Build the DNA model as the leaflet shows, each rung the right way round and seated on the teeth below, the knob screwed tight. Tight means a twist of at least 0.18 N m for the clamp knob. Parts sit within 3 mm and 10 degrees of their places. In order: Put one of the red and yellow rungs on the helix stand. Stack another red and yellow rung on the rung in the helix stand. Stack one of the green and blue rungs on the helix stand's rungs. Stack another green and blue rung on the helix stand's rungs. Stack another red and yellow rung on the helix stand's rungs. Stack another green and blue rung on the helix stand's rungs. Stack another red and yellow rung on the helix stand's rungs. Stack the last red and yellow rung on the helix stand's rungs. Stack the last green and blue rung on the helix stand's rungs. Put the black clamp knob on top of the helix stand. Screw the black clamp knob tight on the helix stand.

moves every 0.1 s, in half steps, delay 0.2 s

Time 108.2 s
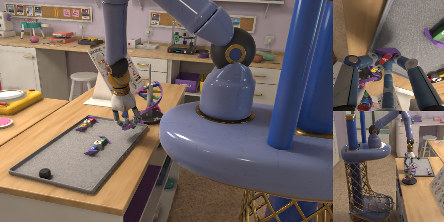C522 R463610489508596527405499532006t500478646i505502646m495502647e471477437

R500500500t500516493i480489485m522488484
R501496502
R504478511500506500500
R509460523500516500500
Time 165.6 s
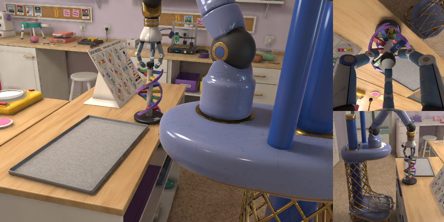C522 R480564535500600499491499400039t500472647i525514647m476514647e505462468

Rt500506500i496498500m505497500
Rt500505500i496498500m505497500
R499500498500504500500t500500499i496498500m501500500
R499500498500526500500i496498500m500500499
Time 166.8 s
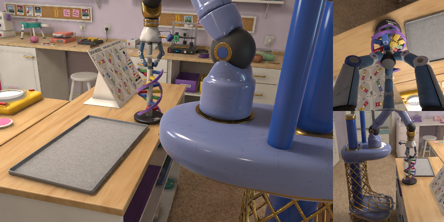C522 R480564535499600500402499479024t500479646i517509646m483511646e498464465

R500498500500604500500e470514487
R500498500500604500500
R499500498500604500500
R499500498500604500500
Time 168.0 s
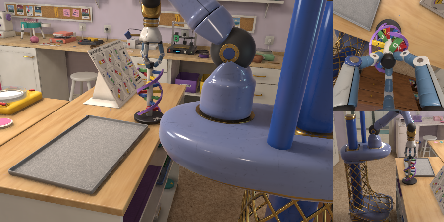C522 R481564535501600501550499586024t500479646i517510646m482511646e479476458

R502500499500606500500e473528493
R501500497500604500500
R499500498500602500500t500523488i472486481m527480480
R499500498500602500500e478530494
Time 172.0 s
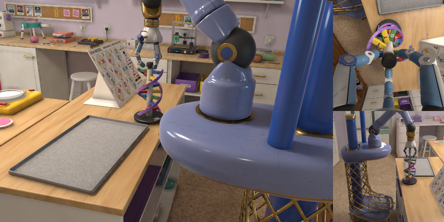C522 R481564535499600500425499567043t500471646i526515646m475515647e491467462

R500500500500398500500
R500500500500396500500e522492510
R500500500500398500500
R500500500500398500500
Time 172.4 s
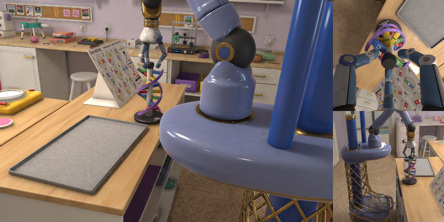C522 R480565535499600500400499492043t500471646i526515646m475515647e497464465

R500500500500396500500
R500498500500396500500
R499498498500400500500
R500500500500416500500e513498506
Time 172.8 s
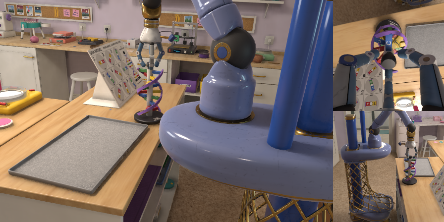C522 R480565535500600499436499423043t500471646i526515646m475515647e502462467

R500500500500434500500
R500498500500464500500
R502498499500488500500
R500500500
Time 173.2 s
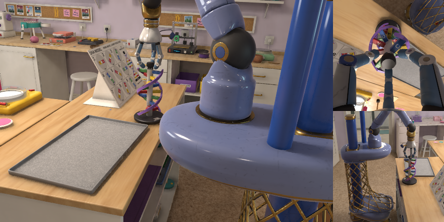C522 R480564535501600499490499401043t500471646i526515646m475515647e505462468

hold
Rt500502500i498499500m502498500
Rt500505500i496498500m504497500
hold
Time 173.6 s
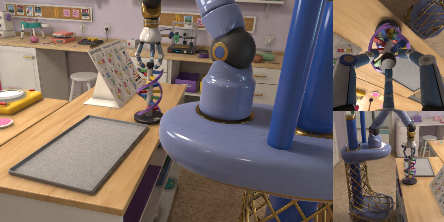C522 R480565535501600499491499400043t500471646i526515646m475515647e505462468

Rt500505500i496498500m505497500
Rt500505500i496498500m505497500
Rt500505500i496498500m505497500
Rt500505500i496498500m505497500
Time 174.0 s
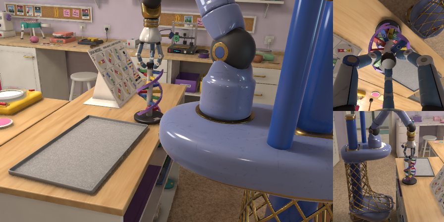C522 R480565535501600499491499400030t500477647i521512646m480511647e505462468

Rt500499500i496497500m500500499
R502500499500504500500t500505498i495497498m507496497
R502500499500526500500t500514493i485491491m518490490
R500500500500554500500t500519491i480489488m523487487
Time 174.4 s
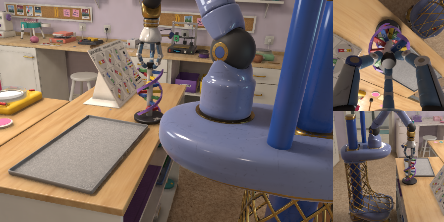C522 R480564535500600499486499401027t500478647i518510647m481511647e505462468

R500500500500578500500
R501500497500596500500i480489488m522486486
R501500497500604500500t500520490i477488486m524484484
R499500498500604500500t500522489i475486484m527483482e471510486
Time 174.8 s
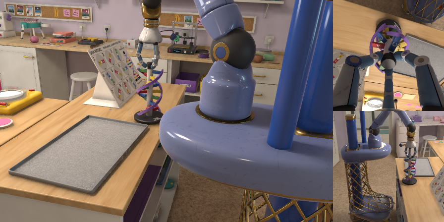C522 R480565535500600499438499421025t500479646i518510646m482511646e502463467

R500500500500604500500t500523488i474486483m528482481
R500498500500606500500
R500500500500604500500
R499500498500602500500e471512489
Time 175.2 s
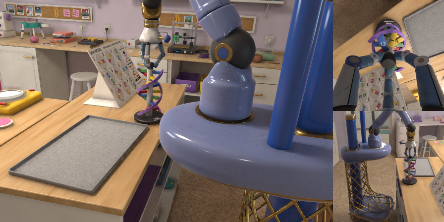C522 R480565535499600500400499500024t500480646i518510646m483510646e496465464

R499498498500604500500
R499498498500606500500
R499500498498604501500e471518489
R499500498498604501500
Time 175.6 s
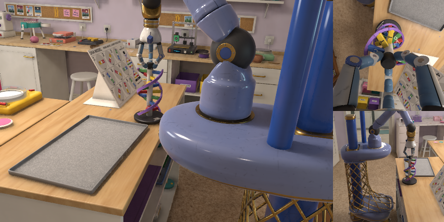C522 R481565535499600501423499564024t500480646i517510646m482510646e490467462

R500500500500604500500
R500500500500604500500
R498500501500604500500e468524488
R498500501500604500500
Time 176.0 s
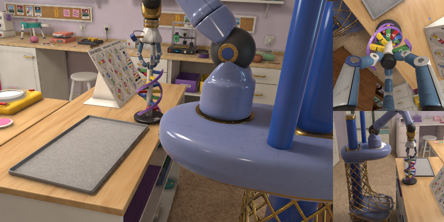C522 R481565535499600501493499600024t500480646i517510646m482510646e484471460

R497500499500604500500
R500500500500602500500
R500500500500602500500e472530491
R500500500502606499500
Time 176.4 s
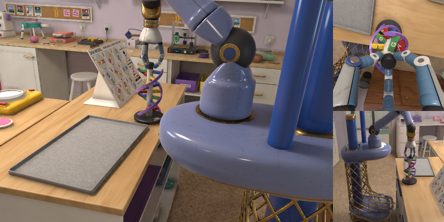C522 R481565535500600500566500575024t500480646i517510646m482510646e478477458

R500500500502604499500
R500500500500604500500
R500500500500604500500e477530497
R502500499500602500500
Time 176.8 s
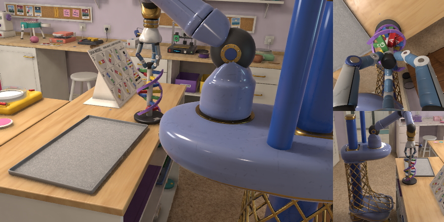C522 R480565534501600500600499494024t500480646i517510646m482511646e473483456

R502500499500588500500
R502500499500566500500e487520498
R502500499500536500500
Rt500521490i476487486m524482484
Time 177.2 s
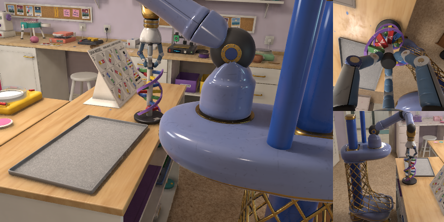C522 R480565535501600500582499442024t500480646i518510646m483510646e469488455

Rt500517492i480490489m520484487
Rt500520490i477488486m523483484
Rt500516493i481490490m519487489
Rt500506498i493496497m507495497
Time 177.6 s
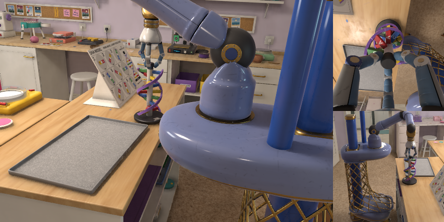C522 R480565535501600500579499438026t500479647i518510646m482510647e469489456

Rt500499500i501500500m500501500
Rt500499500i501501500m499501500
Rt500499500i502501500m499501500
Rt500499500i502501500m498501500
Rt500495500i505503500m495503500
Rt500493499i506504500m494504499
Rm495503500
Rt500497500
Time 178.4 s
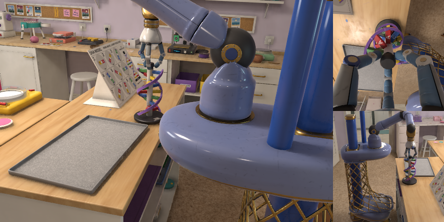C522 R480565534501600500579499438037t500473647i523513646m477513647e469489455

R500500500500496500500
R500498500500474500500
R500498500500448500500i500500501
R500500500500422500500e512482500
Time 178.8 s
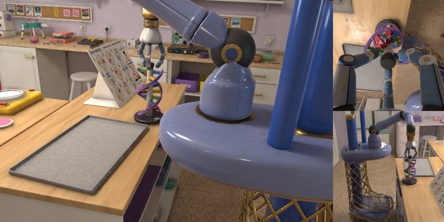C522 R480565534501600500587499450043t500470647i526515646m474514647e469488456

R498500501500404500500
R500500500500398500500
R500498500500396500500e520472502
R500498500500396500500
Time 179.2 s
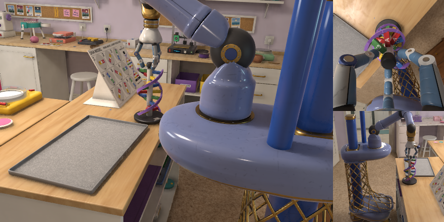C522 R481565534501600500598499521044t500470647i526515647m474514647e473483456

R498500501500396500500
R500500500500396500500
R502500499500398500500e524476505
R500498500500396500500
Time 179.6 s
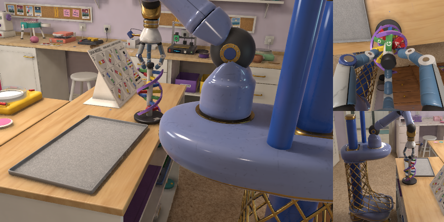C522 R481565535501600501562499579043t500470647i526515647m474514647e478476458

R500498500500398500500
R500498500500396500500e528478509
R502498499500396500500
R499500498498396501500
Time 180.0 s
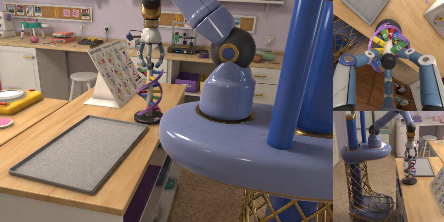C522 R481565535500600501486499599043t500470647i526515647m474514647e484471459

R500500500498398501500e525484511
R501498502500396500500
R500498500500396500500
R502498499500396500500
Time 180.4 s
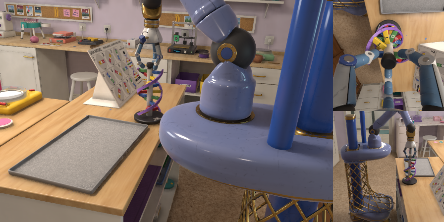C522 R481565535499600500419499559043t500470647i526515647m474514647e490467462

R500500500500398500500
R500500500500398500500e521492509
R500498500500396500500
R500498500500396500500
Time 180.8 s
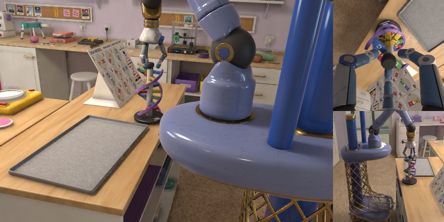C522 R480565535499600499404499473043t500470647i526515647m474514647e496465465

R500500500500398500500
R500500500500398500500
R500498500500400500500
R500498500500412500500e515494505
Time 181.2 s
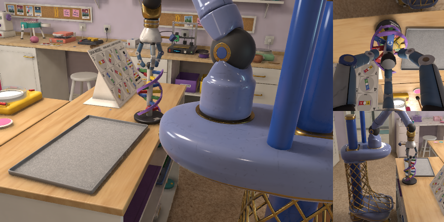C522 R480565535500600499443499418043t500470647i526515647m474514647e502463467

R500500500500434500500
R499500498500464500500
hold
hold
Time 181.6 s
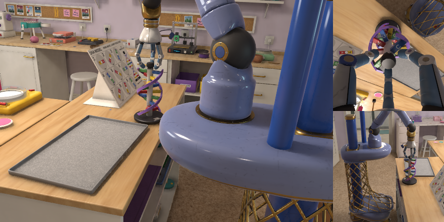C522 R480565535501600499491499400043t500470647i526515647m474514647e505462468

R500500500
Rt500503500i497498500m503499500
Rt500505500i495497500m505498500
Rt500505500
Rt500505500i495497500m505497500
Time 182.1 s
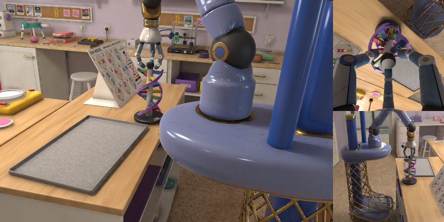C522 R480565535501600499491499400039t500472647i524514647m476514647e505462468

Rt500505500i495497500m505497500
Rt500505500i495497500m505497500
Rt500503500i495497500m502499500
Rt500505498i494496497m506496497
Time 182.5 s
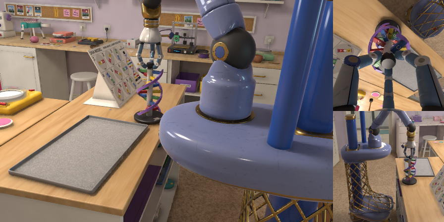C522 R480565535501600499490499400028t500477647i519511647m481511647e505462468

Rt500514493i483490490m517490490
Rt500522489i474485483m526485483
R500500500500504500500t500517491i479488487m521488487
R500498500500528500500t500516492m521488488
R500498500500556500500
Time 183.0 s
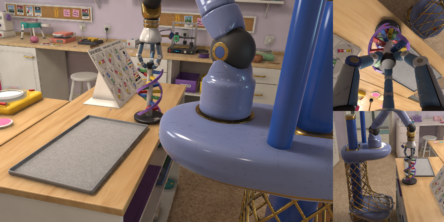C522 R480565535501600499486499401025t500479646i517510647m482511646e505462468

R500500500500582500500
R500500500500598500500t500518491i476487485m523486486
R500500500500606500500t500521490i474486483m525484484e473508485
R500500500500608500500t500523488i471484480m528483481
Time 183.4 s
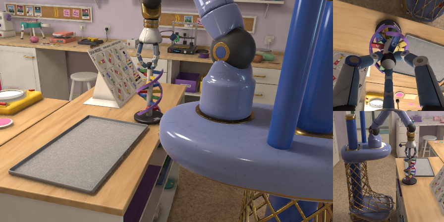C522 R480565535500600499429499430025t500479646i517510647m482511646e502463467

R500500500500610500500
R500500500500608500500
R500500500500608500500e470512487
R500500500500608500500
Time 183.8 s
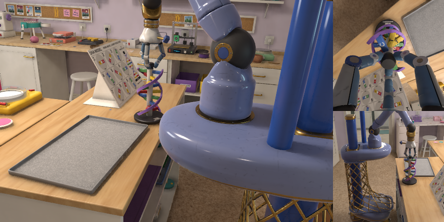C522 R480565535499600499400499496024t500480646i517510646m483511646e496465464

R500500500500608500500
R500500500500608500500
R500500500500610500500e467522487
R501500502500608500500
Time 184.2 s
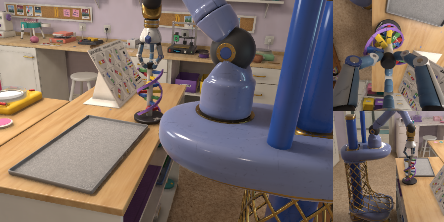C522 R481565535499600500430499571024t500480646i517510646m483511646e490468462

R500502500500608500500
R500502500500608500500
R500502500500610500500e466526489
R502502499500606500500m527482481
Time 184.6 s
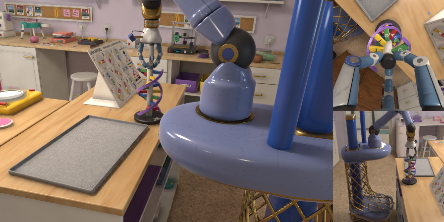C522 R481565535499600501506499600024t500480646i517510646m483511646e483472459

R502502499500596500500
R500502500500584500500
R500502500499570498500e479524496
R500502500499558498500
